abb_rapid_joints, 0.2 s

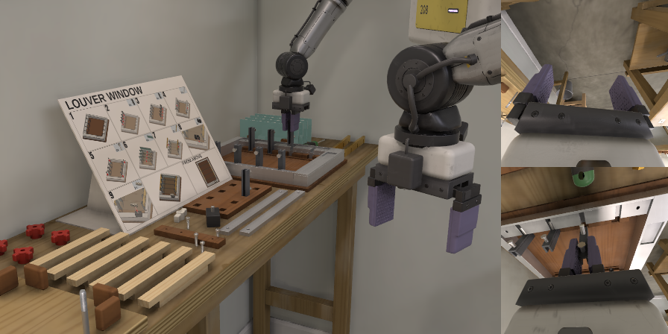R joints 8 96 -61 104 81 -37 -42, 247 -590 102, 0 0 -100, -83 55 0, 14. L joints 36 92 -70 136 65 -66 85, 268 403 198, 0 0 -100, -58 82 0, 94. Torso joints 586. Base. Camera 527 1003 453, -10 -95 -28, -99 10 0
T_ROB_R: MoveAbsJ [7.5,96.1,-60.8,104.2,81.1,-37.0,-41.7], vmax, fine, tool0;
T_ROB_R: g_MoveTo 13.6;
T_ROB_L: MoveAbsJ [35.7,91.8,-69.9,136.3,64.9,-66.0,85.5], vmax, fine, tool0;
T_ROB_L: g_MoveTo 94.0;
Set_torso [585.5];
Set_base [0.0,0.0,0.0];

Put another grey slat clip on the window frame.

T_ROB_R: MoveAbsJ [7.4,95.3,-60.8,103.5,80.7,-36.9,-41.7], vmax, fine, tool0;
T_ROB_R: g_MoveTo 8.9;
Set_base [0.1,0.1,0.0];
